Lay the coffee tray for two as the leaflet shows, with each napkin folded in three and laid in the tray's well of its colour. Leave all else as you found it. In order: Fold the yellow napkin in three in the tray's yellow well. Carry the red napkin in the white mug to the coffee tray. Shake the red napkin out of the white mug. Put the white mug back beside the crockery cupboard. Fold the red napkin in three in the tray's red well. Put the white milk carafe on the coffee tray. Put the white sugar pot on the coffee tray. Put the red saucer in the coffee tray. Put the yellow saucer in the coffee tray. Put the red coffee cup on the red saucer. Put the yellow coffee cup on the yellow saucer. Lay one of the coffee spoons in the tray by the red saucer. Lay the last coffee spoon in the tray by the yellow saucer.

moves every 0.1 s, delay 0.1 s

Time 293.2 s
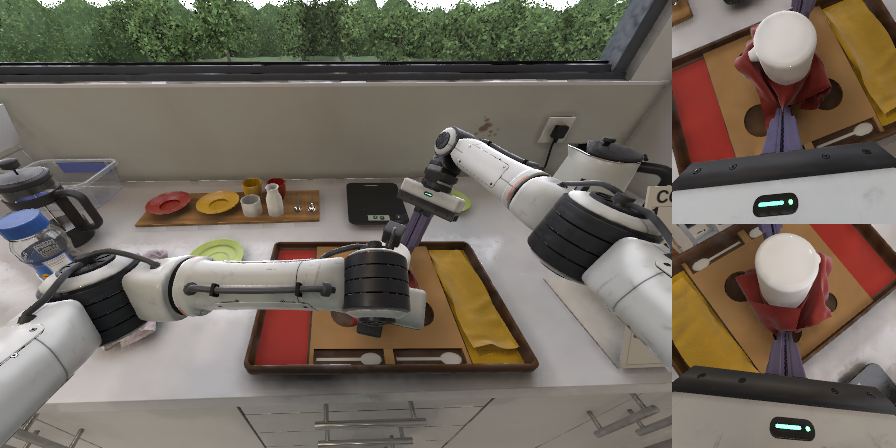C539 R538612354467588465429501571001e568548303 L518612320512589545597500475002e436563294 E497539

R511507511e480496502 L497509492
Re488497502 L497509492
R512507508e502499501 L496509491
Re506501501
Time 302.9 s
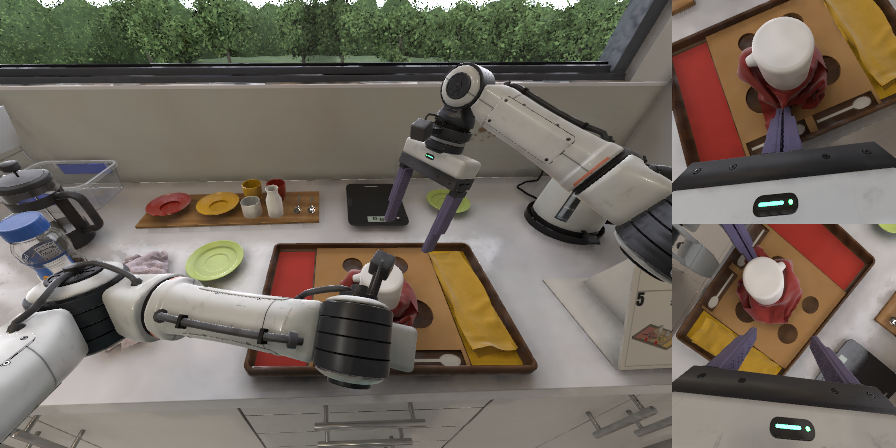C539 R535588348479597487455502590100e590544297 L513613310514587548596500473002e431565293 E497539

R492496489501515497500 L498507499501501501500
R492496489501515498500 L498507499501500501500
R492496489501515498500 L498506499501500501500
R492497489501515497500 L498506499501501500500
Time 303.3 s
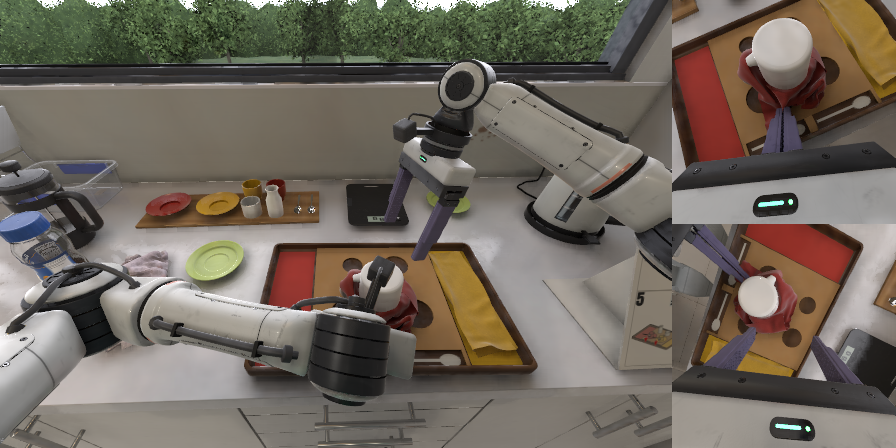C539 R531586343481598494477501597104e594545295 L513613310514585551596500472002e431565293 E497539

R492498488501515497500 L498506499501501500500
R492498488500515497500 L498506499502501500500
R492499488500515496500e499492501
R491501488499515496500e499487501 L498506499501500501500
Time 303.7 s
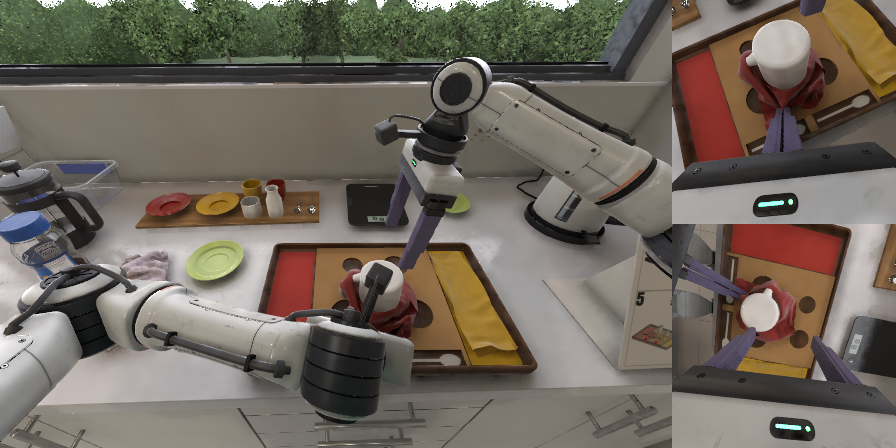C539 R528585338486599500501500600104e594543295 L513613310516583554596500471002e429566292 E497539

R491502487499515496500e497491502 L498506499501500501500
R491502487498514496500e494495503 L498506499501501500500e498501500
R491503487498514495500e493493503 L498506499501501500500e497500499
R491503487499515495500e493488503 L498506499501500500500
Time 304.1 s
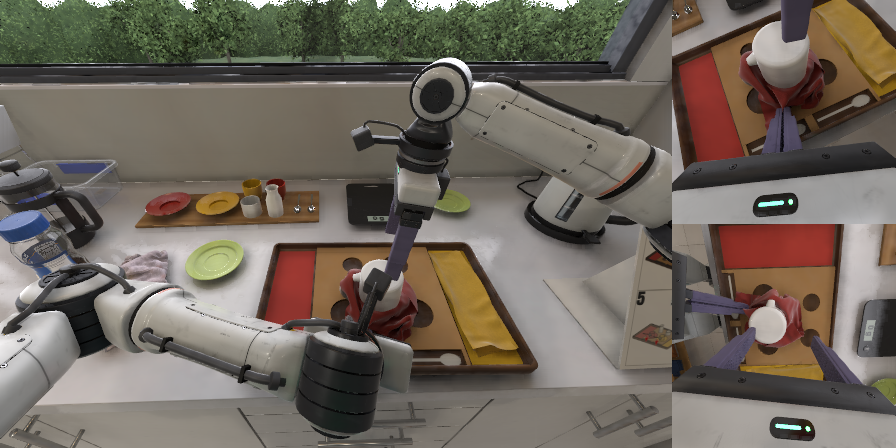C539 R524585332493600501523501597104e592539296 L513612309518581557595500470002e429565292 E497539

R492505486499514496500e493492503 L498506499501500500500
R493504488499513497500e493497503 L498506500501501501500
R495503492499510497500e494496502 L498506500500500501500
R496502495499506498500e497494501
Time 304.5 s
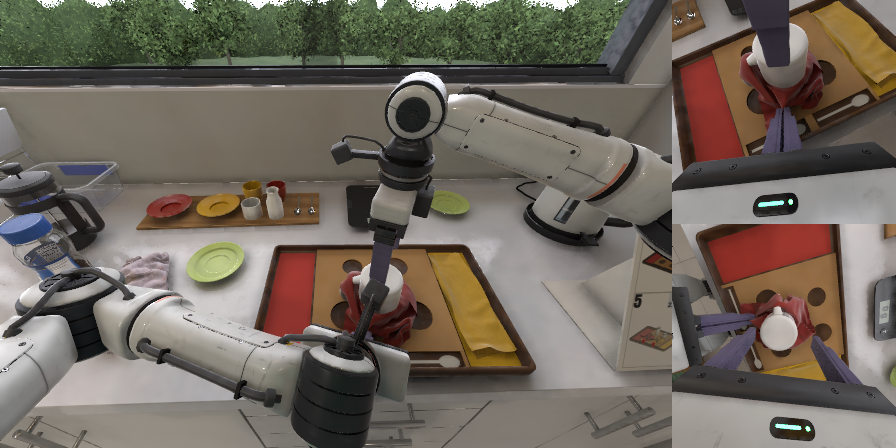C539 R520591329498600501541500591104e588540299 L512616311518579559596500470002e428569293 E497539

L498506500499500501500
hold
hold
hold
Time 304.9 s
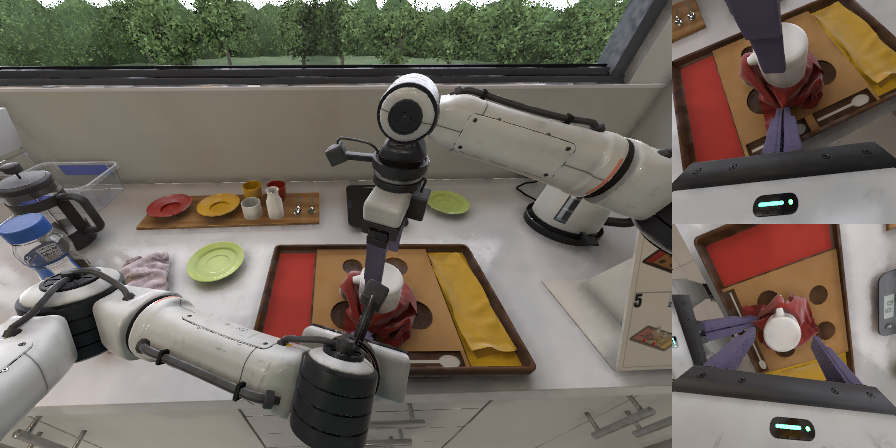C539 R519591328499600500543500590104e588539300 L512616311518578559595500470002e428569293 E497539

R500500500
hold
R500503500e499505500 Le501506501
R500507501500501500500
R500512501500501500496
R500518500500501500500
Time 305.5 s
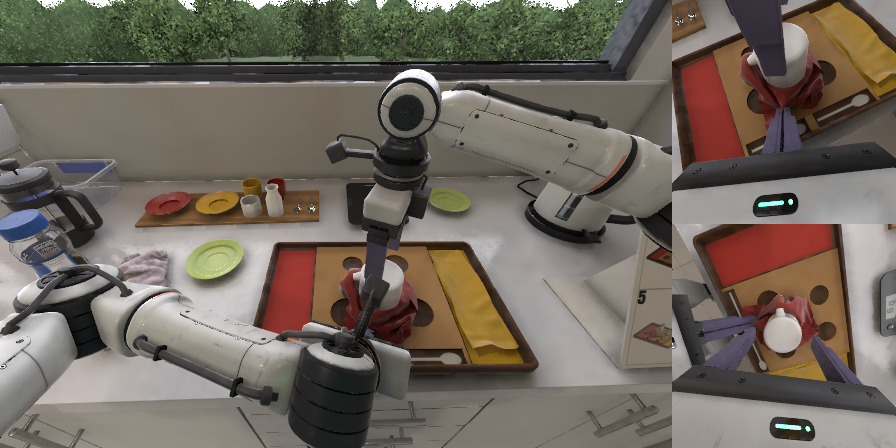C539 R520588327499600500544500590104e589537298 L513612309519578559595500469002e429566293 E497539

R500524499499501500492
R500525500499502500500
R500521501
R499515500
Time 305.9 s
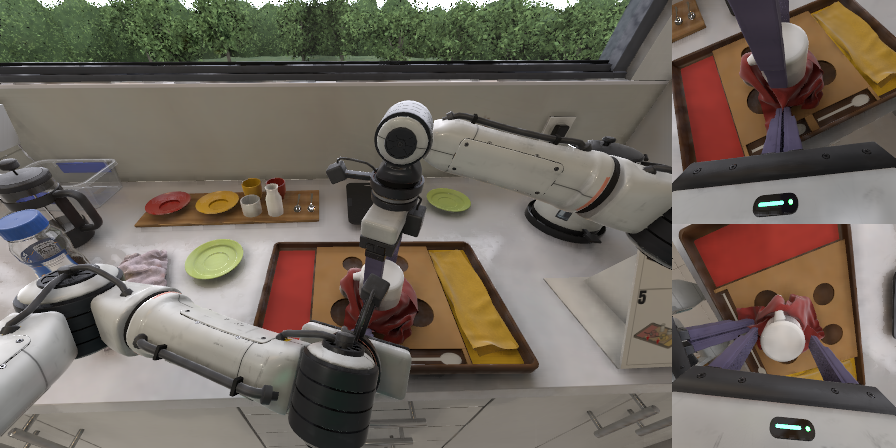C539 R520598326499600499546501589096e589542297 L513612309519579559595500470002e429565292 E497539

R499509500500501500500
hold
hold
hold
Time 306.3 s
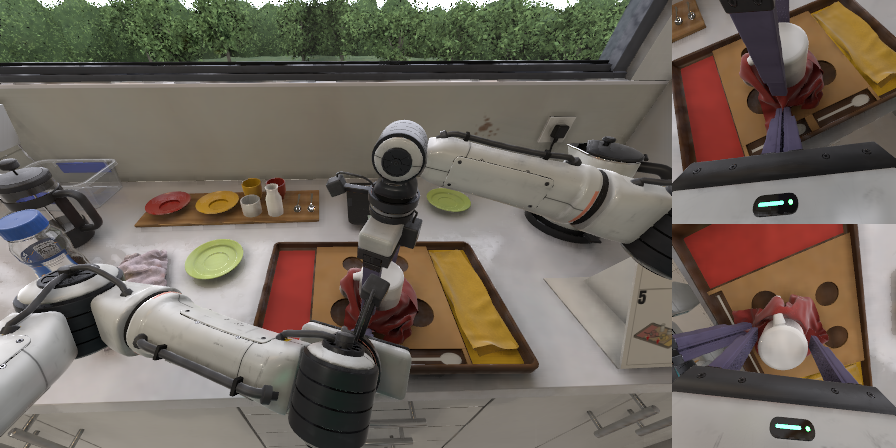C539 R520601326499600499547501588096e589543297 L513612309519578559595500470002e429566292 E497539

R500500500500500500460
R500500500500500500460
R500500501500500500460
R500500501500500500460
R500500501500500500490
R500500501500500500490
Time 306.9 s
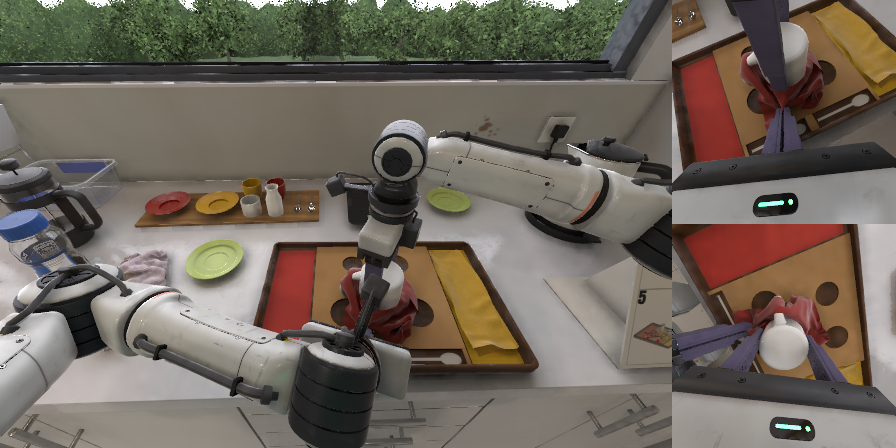C539 R520601326499600499547501588077e589543297 L513612309519578559595500470002e429565292 E497539

R500500501500500500490
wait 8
R500497500
R500495500
R500493500
R500494499
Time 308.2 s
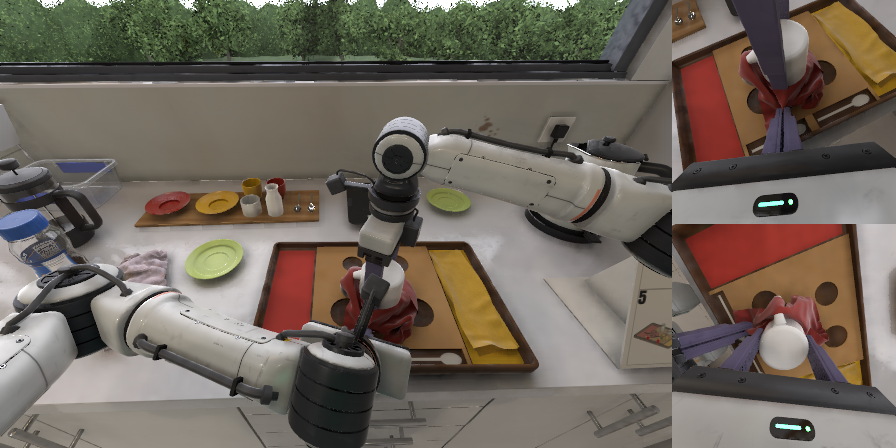C539 R520600326499600499547501588077e589542297 L513612309519578559595500470002e429565292 E497539

R500494499
R499493499
R499493500
R499493500
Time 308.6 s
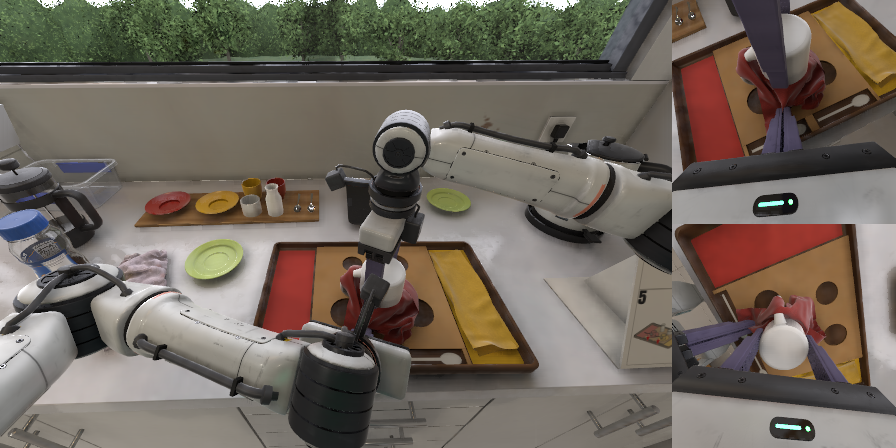C539 R520597325500600499547501588077e589541298 L513612309519578559595500470002e429565292 E497539

R499492500
R498491500
R498491501
R499492501
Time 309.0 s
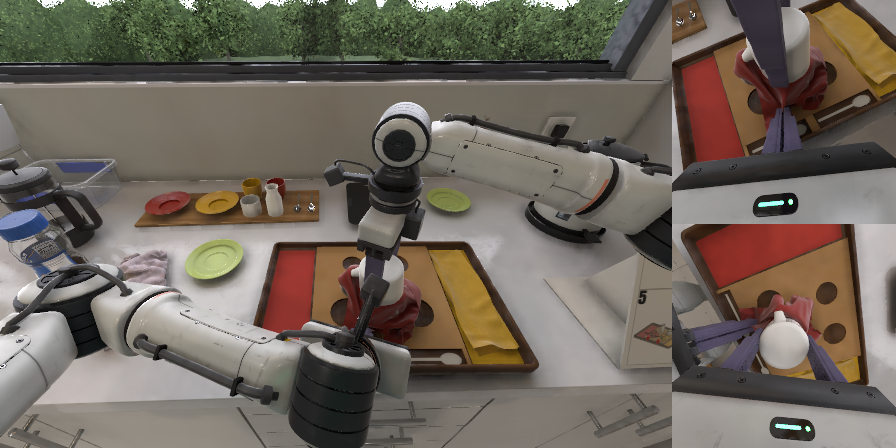C539 R519595324500600499547501588077e589540298 L513612310519578559595500470002e429565292 E497539

R499492501
R499492501
R500493501
R500494502
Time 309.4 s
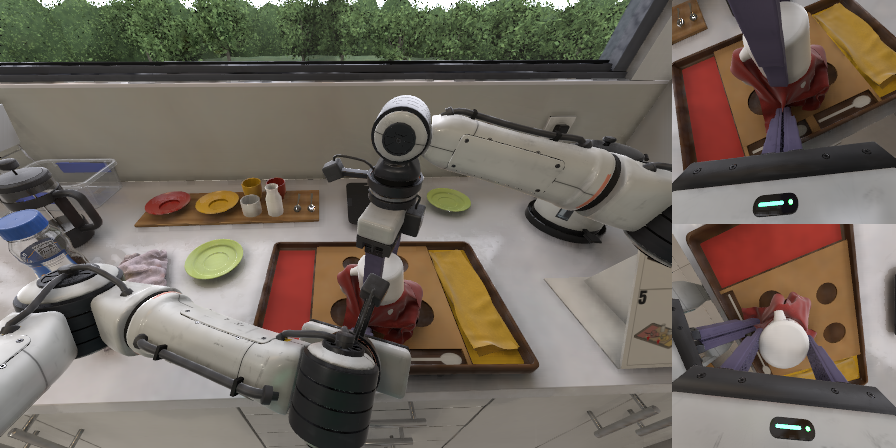C539 R519594324500600499547501588077e588540298 L513611310519578560595500470002e429565292 E497539

hold
hold
hold
hold
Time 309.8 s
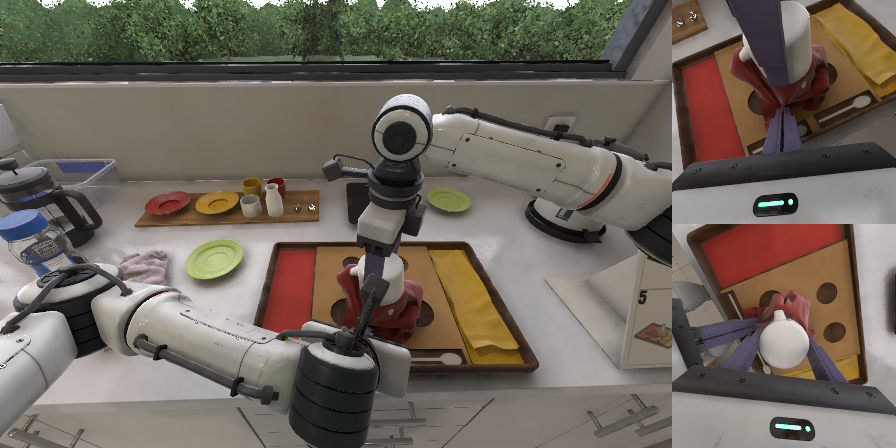C539 R519593324500600499547501588077e588540298 L513611310519578560595500470002e429565292 E497539

hold
hold
hold
hold
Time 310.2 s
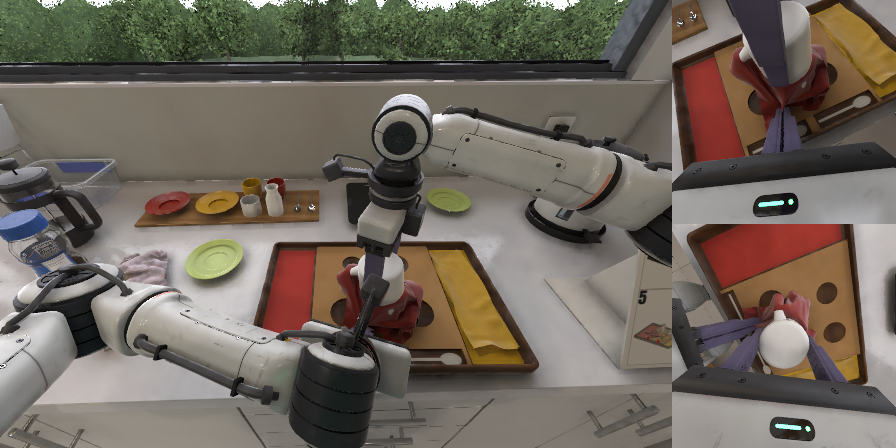C539 R519593324500600499547501588077e588540298 L513611310519578560595500470002e429565292 E497539

R500494502
R500492502
R499490502
R499490502
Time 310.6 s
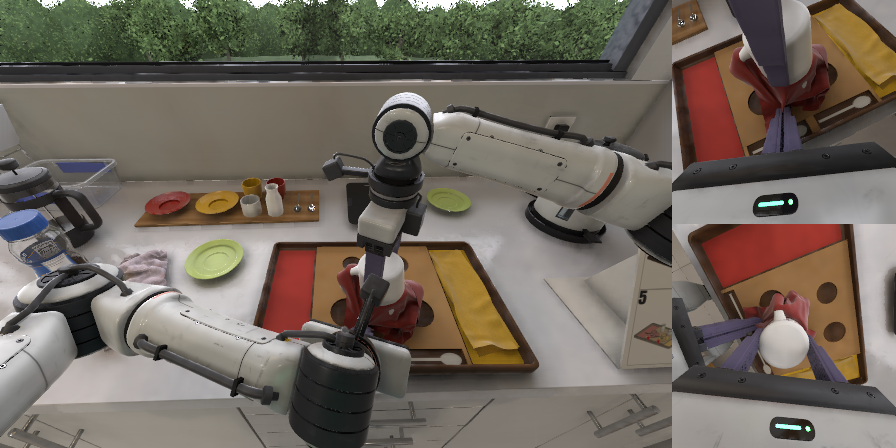C539 R519593323500600499547501588077e588539298 L513611310519578560595500470002e429565292 E497539

R499490502
R499489502
R499488503
R499488503
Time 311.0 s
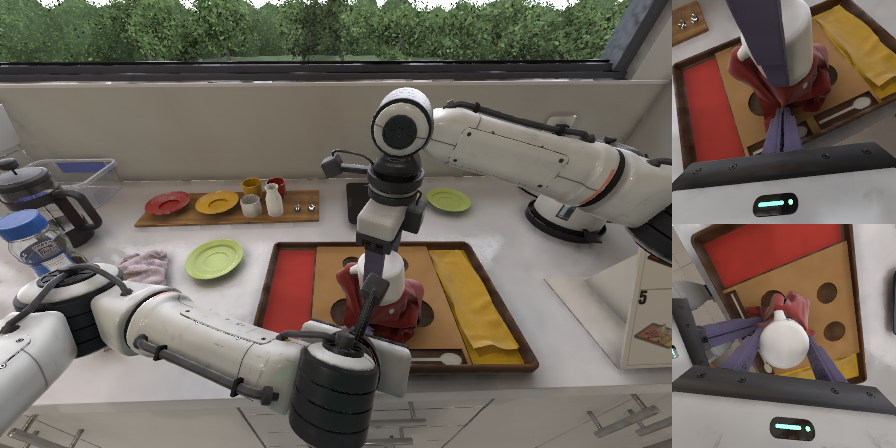C539 R520594323500600499546501589077e589541299 L514613311518577561596500471002e430568292 E497539

R500488503 L499508495
R500487502
hold
hold
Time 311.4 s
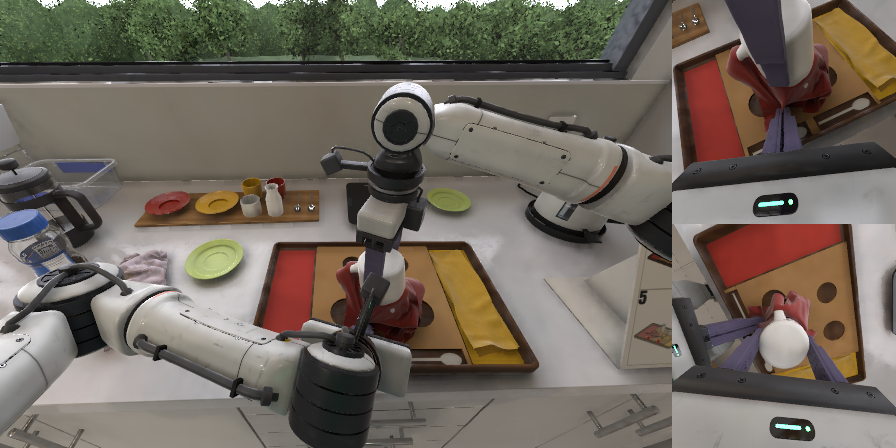C539 R520593323500600499546501589077e589540299 L514613311518577561596500471002e430568292 E497539

hold
R500489504
R500487504 L498511494
R499486504 L498512494
R499486504e502491499
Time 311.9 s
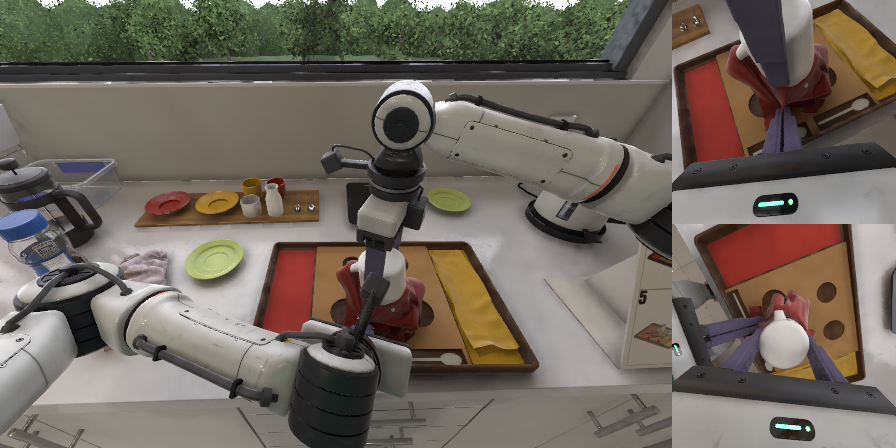C539 R520592323501600499546501589077e589540299 L514613311519576562596500471002e430568292 E497539

R499486504e502488499 L497513493
R500485504e503487498 L497514493
R500485504e503487498
R500484505e502487498
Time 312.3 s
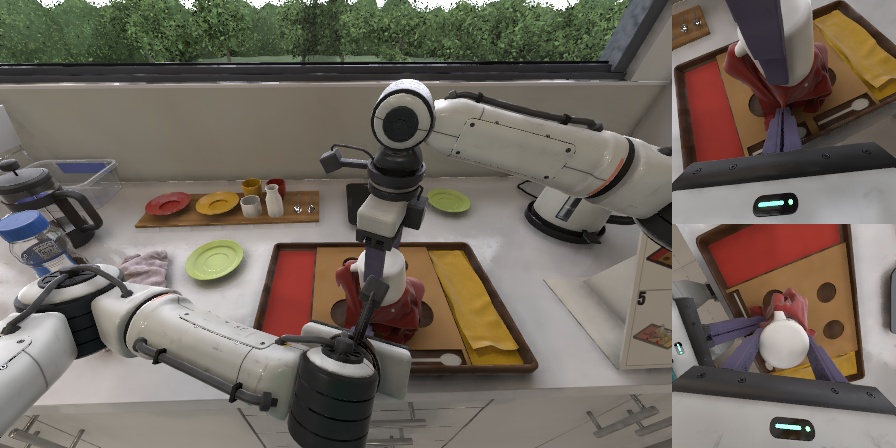C539 R519589322500600499547501589077e588535298 L513611310520576562595500470002e429566292 E497539

R500483505 L497515493
R500484504 L496516493
R500483505 L496516493
hold
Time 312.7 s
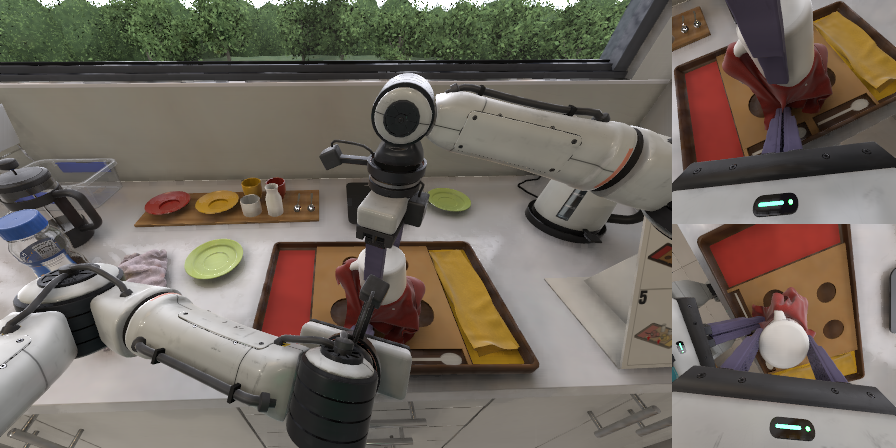C539 R520590323501600499546501589077e589535298 L514612311519576562596500471002e430568291 E497539

hold
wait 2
R500484505
R500483505 L496517493
R500482505
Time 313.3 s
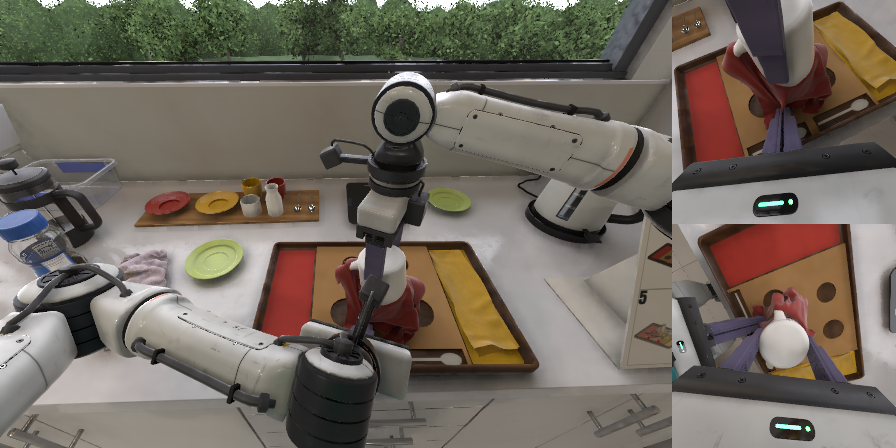C539 R520590322501600499546501589077e589535298 L514612311519576563596500471002e430568291 E497539

R500482505 L496518492
R500482505
R500481506 L495519492
R500480506
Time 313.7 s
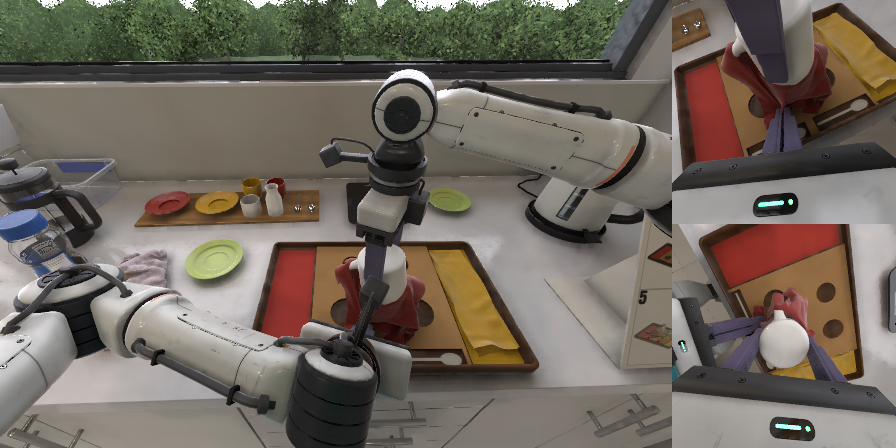C539 R520590322501600499546501589077e589535298 L514612311520575563596500471002e430568291 E497539

L495520492
R501482505
hold
hold
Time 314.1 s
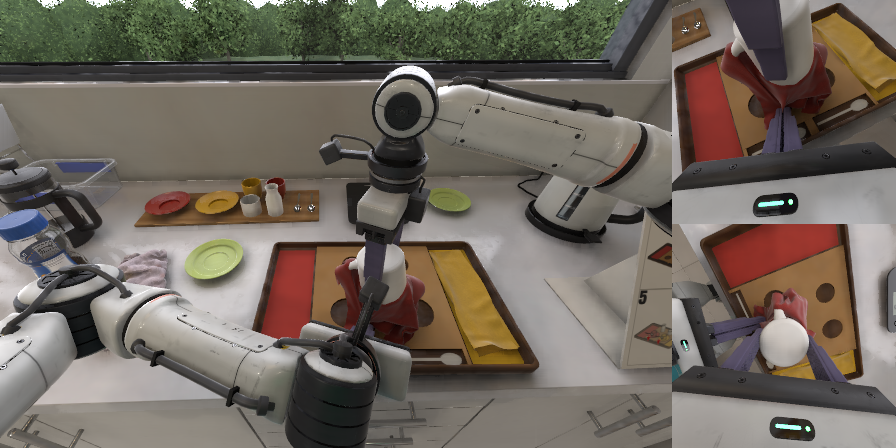C539 R520589322500600499546501589077e589535298 L514612311520575563596499471002e430568291 E497539

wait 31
R501482507
R502482508
R502482509 L495520491
R502482509
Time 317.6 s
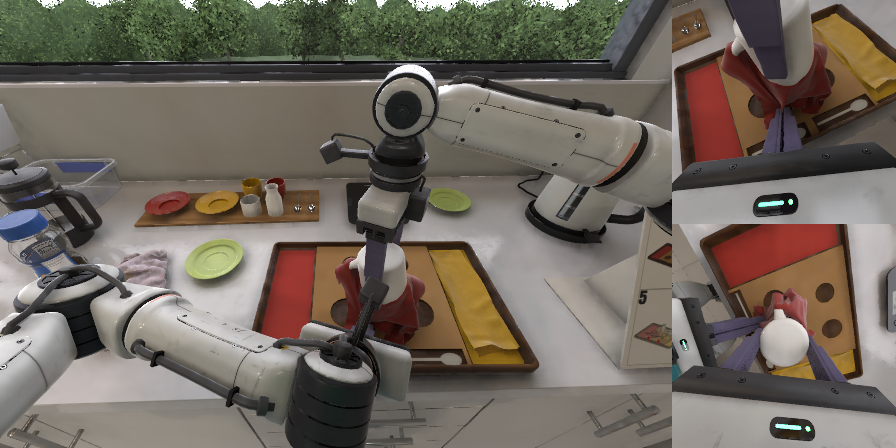C539 R520589323500600499546501589077e589535298 L514612311520575563596499471002e430568291 E497539

R502482509 L494520490
R503482509
R503482509 L494519491
R503482510
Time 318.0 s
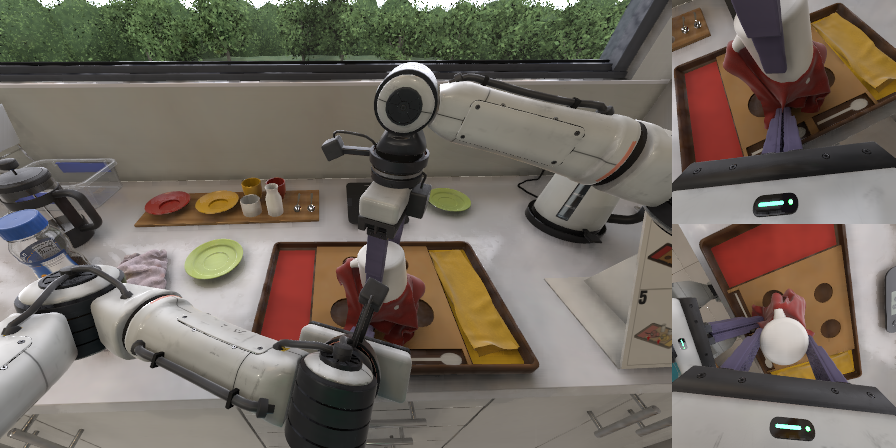C539 R520588324500600498546502589076e589535298 L514612310520575563596499471002e430568291 E497539

R503482510 L494520490
R504484510
R504483511 L494519489
R504483511
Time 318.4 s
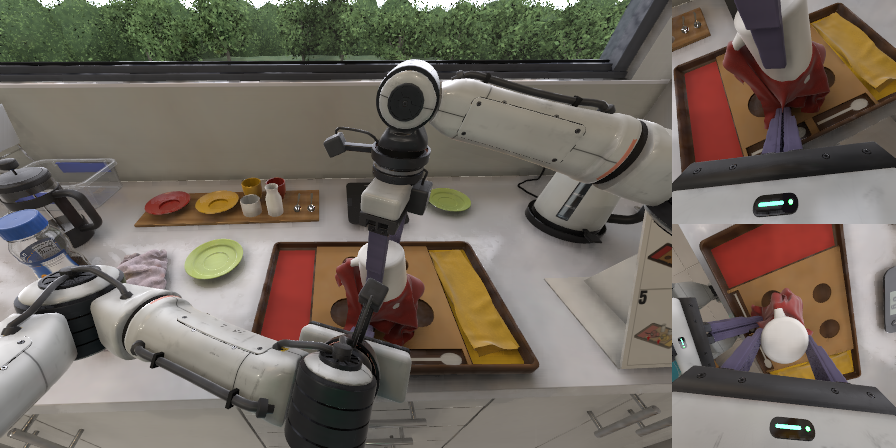C539 R521588325499600497546503589076e589535298 L514613310520575563596499471002e430568291 E497539

R504483510
hold
hold
hold
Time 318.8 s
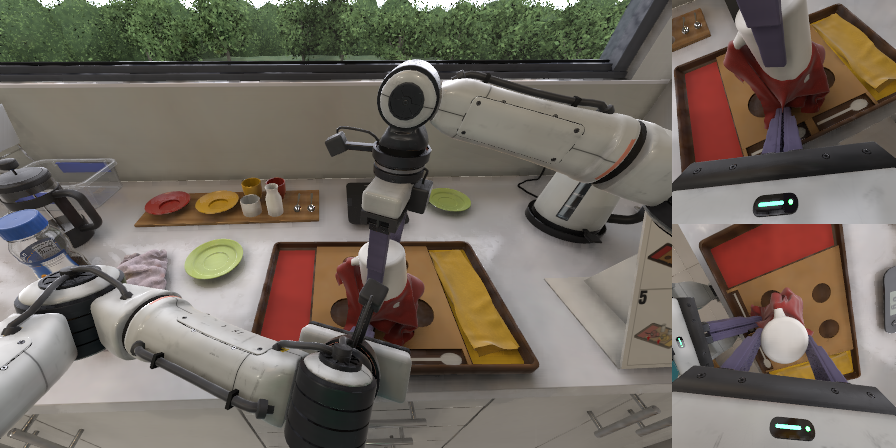C539 R521588325499600497545503589076e589535298 L514613310520575563596499471002e430568291 E497539

R503485509 L493519489
R503488508 L494518490
R503491507
R503492507 L495516491
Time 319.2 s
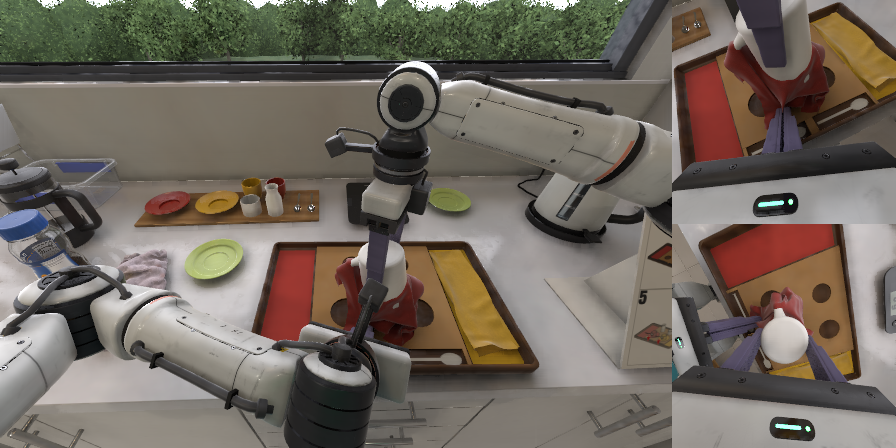C539 R521589325499600497546503589076e590535298 L514613310520575563596500471002e430568291 E497539

R502493507 L495514492
R502494506 L496512493
R502496505 L496511494
R502497504 L497510494
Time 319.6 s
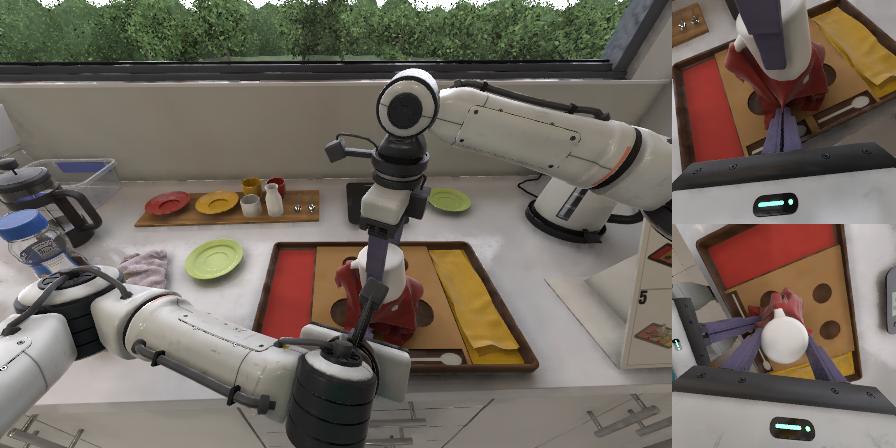C539 R521590325499600498546503589076e590536298 L514614310519577561596500471002e430568291 E497539

R501498504 L497509495
R501500503 L497508496
R501502502
R501503502501500500500 L498507497
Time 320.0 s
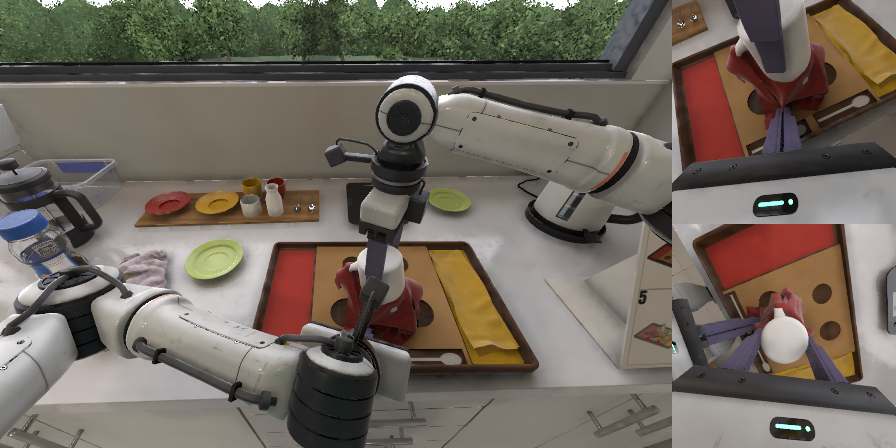C539 R520589325499600499547502588076e589535297 L513611309519578560595500470002e428566292 E497539

R501503501 L498506498
R501504500
hold
hold
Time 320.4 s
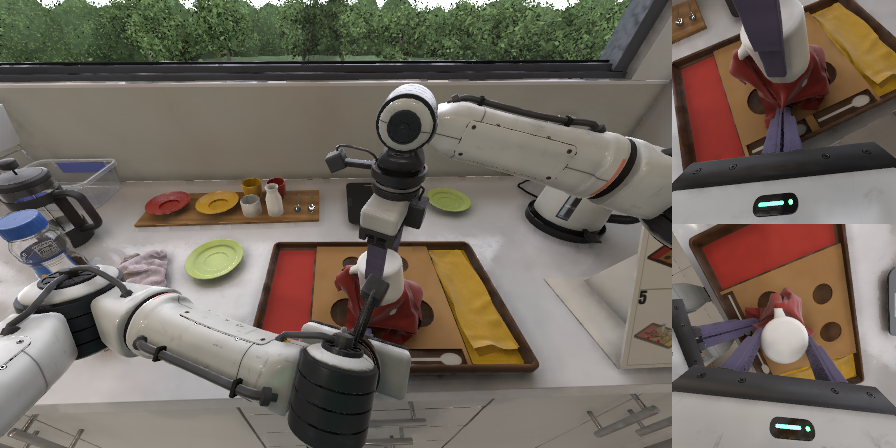C539 R520592325499600499547501588076e589536297 L513611309519578559595500470002e429566292 E497539

hold
L500500500500500500500
hold
hold
hold
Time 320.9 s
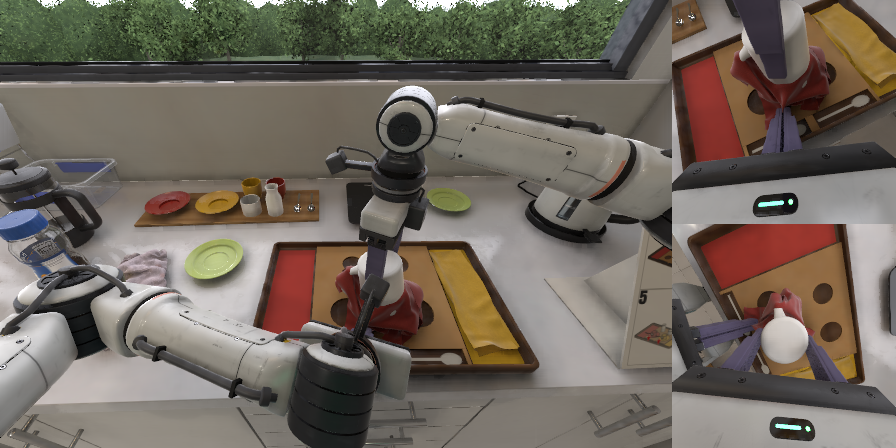C539 R521594325499600499546501589076e590538298 L514614310518578560596500471002e430568291 E497539

R500499500
L500500500
hold
hold
hold
L500500500500500500528
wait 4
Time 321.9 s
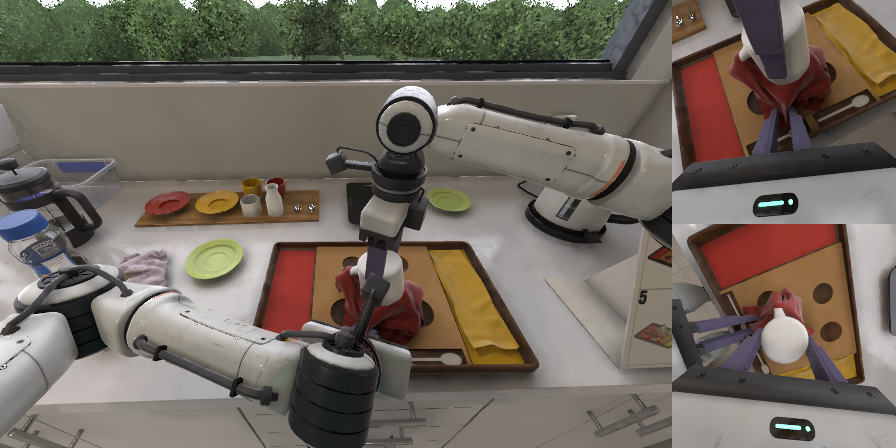C539 R521594325499600499546501589076e590538298 L514614310518578560596500471030e430568291 E497539

hold
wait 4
L500500499499500501500
hold
L500499499
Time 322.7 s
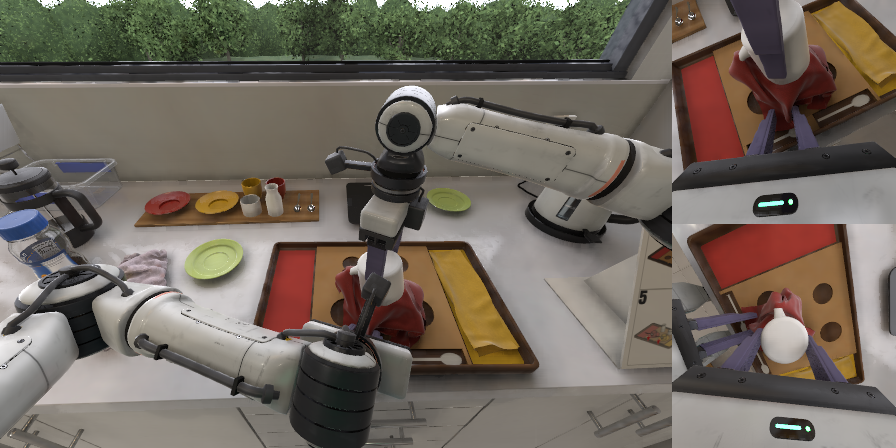C539 R521594325499600499546501589076e590538298 L514614309518579559596501471030e430568291 E497539

hold
hold
hold
R500500500500500501500 L499502498
R500501500501500502500 L498503497
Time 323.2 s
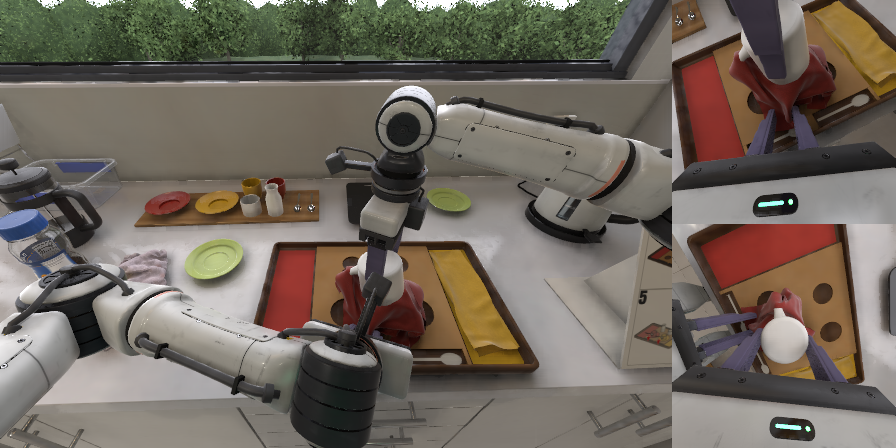C539 R521594325498600499546501589076e591538298 L514614309518579559596501471030e430568291 E497539

R500503501502500503500 L497499495
R500504501502500505500 L496496493500500500506
R501505501502500506500 L497493493
R501504501503500506500 L497491493
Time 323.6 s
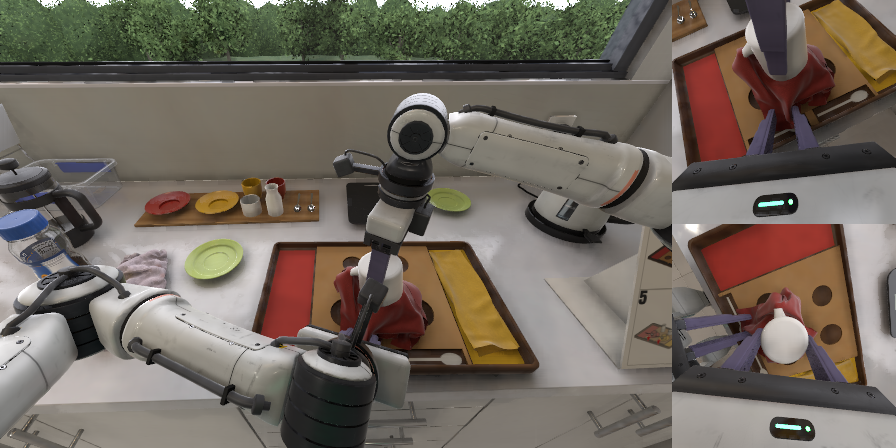C539 R521596326492600502546502589076e595541296 L512612306518579559596500470030e430568291 E497539

R501505501503500506500 L497490492
R501505501502500506500 L498491492500500500504
R501504501502500506500 L498492493
R501504500502500506500 L498492493
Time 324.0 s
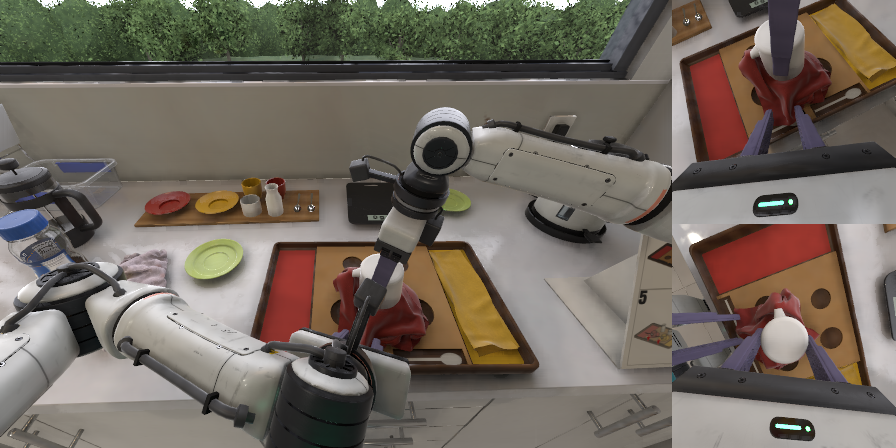C539 R521599326483598506546502589076e601544293 L511608303518579559596500470040e430567292 E497539

R500502500502500504500 L499494495e501493503
R500501500501500502500 L499497498e501490503
L499499499e500494502
L500500499500500499500e500498501
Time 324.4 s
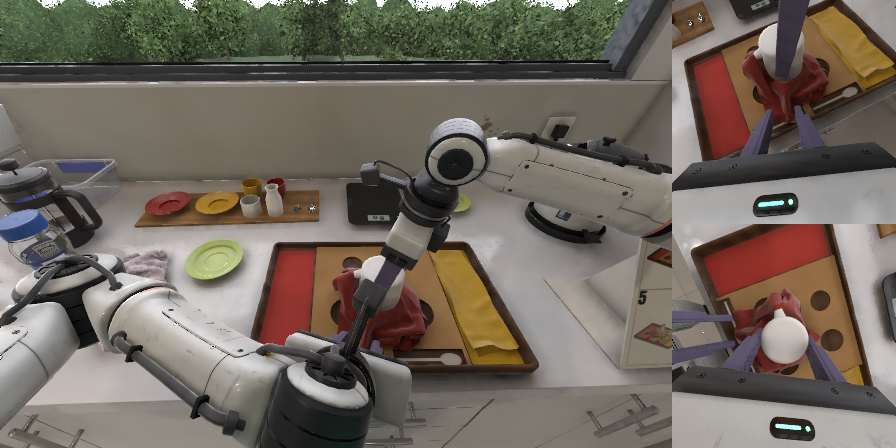C539 R521600326479597508546503589076e604545291 L511607302518579559596500471040e431565293 E497539

R500499500
hold
hold
hold
hold
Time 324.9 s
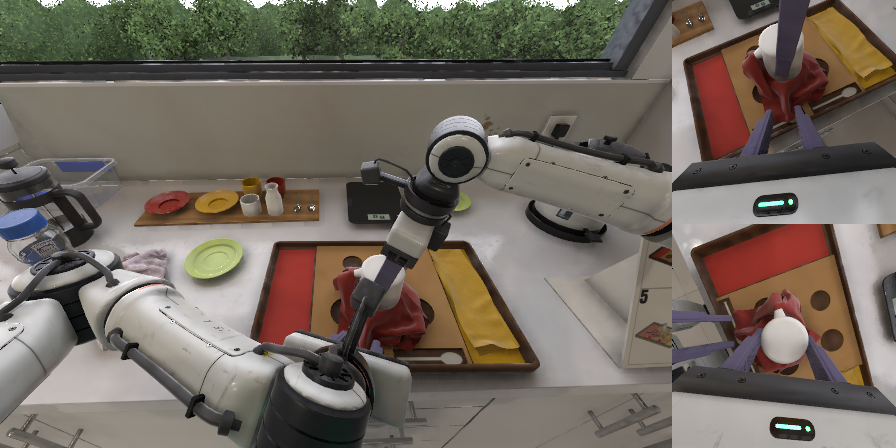C539 R520597327479597508546503589076e602543292 L510604303519578559595499470040e429562294 E497539

R500499499
hold
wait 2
R500500500500500501500
R500501500
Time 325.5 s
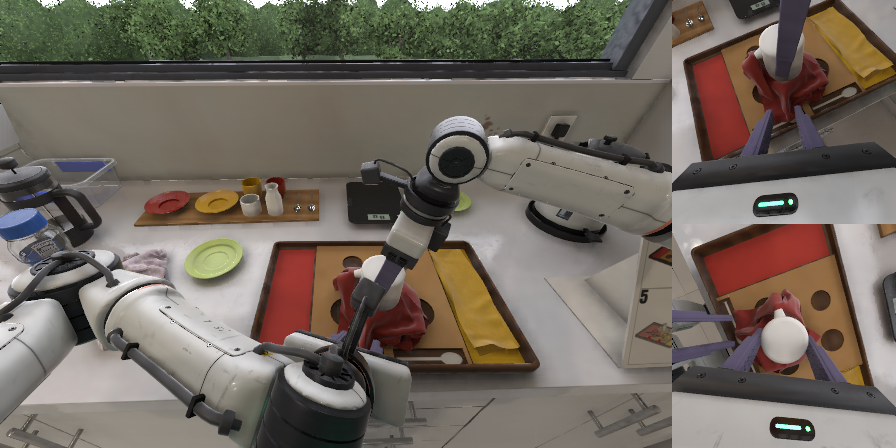C539 R520597327478597508546503589076e603543292 L509604303519578559595499470040e429562294 E497539

R500501500
R500501500
R500502499
R500502499
